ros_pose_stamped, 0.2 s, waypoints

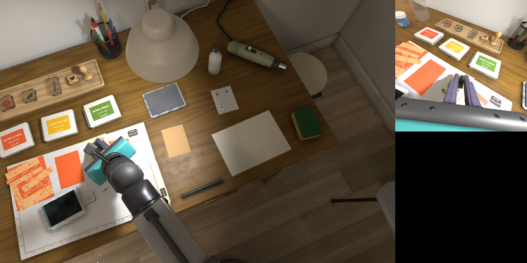R 422 745 39, 26 68 -68, 93 -36 0, 15. Camera 295 370 900, 31 12 -94, 38 -92 1
pose: {position: {x: 0.4215, y: 0.7445, z: 0.0391}, orientation: {x: -0.757, y: -0.519, z: -0.327, w: 0.226}}
gripper: {position: 0.0154}

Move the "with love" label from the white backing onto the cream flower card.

pose: {position: {x: 0.4225, y: 0.7472, z: 0.0290}, orientation: {x: -0.757, y: -0.518, z: -0.327, w: 0.225}}
gripper: {position: 0.0129}
